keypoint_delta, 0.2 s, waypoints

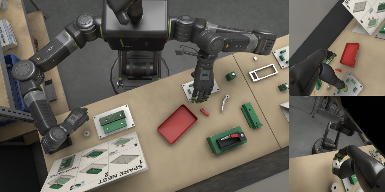R -307 947 116, 1 100 0, 42 -1 91, 21, tips 14 29 124, 24 64 125, 6 65 125, -10 43 56, -22 42 51. L 212 805 231, 0 100 0, -1 0 100, 96, tips 15 12 123, 21 -106 124, 4 -106 125, -13 -107 122, -28 -104 102. Base. Camera 1009, 0 97 23, 100 0 0

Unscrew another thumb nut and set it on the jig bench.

R494537500504499514492500488t501516496i499494498m500491497r500500500l501498502 L501500499 B501499500
